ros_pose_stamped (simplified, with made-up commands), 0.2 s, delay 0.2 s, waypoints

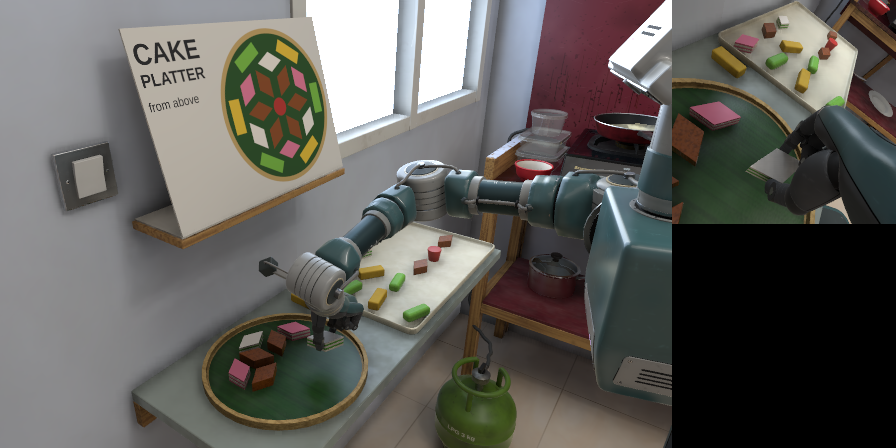R 520 -61 68, 13 -3 -99, -14 -99 1, 18, tips 15 24 124, 15 69 125, 7 45 64, -10 42 57, -22 41 52. Base. Camera 238 673 666, 31 -85 -42, -94 -34 1
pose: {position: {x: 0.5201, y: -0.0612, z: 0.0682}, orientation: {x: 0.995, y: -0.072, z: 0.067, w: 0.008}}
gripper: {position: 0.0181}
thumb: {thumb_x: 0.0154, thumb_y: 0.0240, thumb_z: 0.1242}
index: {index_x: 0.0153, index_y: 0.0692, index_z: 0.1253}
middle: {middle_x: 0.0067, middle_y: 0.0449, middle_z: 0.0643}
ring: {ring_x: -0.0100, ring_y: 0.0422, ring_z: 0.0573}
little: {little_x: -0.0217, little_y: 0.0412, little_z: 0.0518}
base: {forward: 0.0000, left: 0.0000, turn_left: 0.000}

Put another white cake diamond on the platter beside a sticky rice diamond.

pose: {position: {x: 0.5529, y: 0.0227, z: 0.0689}, orientation: {x: 0.992, y: -0.105, z: 0.070, w: 0.008}}
gripper: {position: 0.0040}
thumb: {thumb_x: 0.0157, thumb_y: 0.0301, thumb_z: 0.1230}
index: {index_x: 0.0160, index_y: 0.0626, index_z: 0.1241}
middle: {middle_x: 0.0067, middle_y: 0.0449, middle_z: 0.0642}
ring: {ring_x: -0.0101, ring_y: 0.0424, ring_z: 0.0573}
little: {little_x: -0.0214, little_y: 0.0413, little_z: 0.0517}
base: {forward: -0.0001, left: 0.0002, turn_left: 0.000}
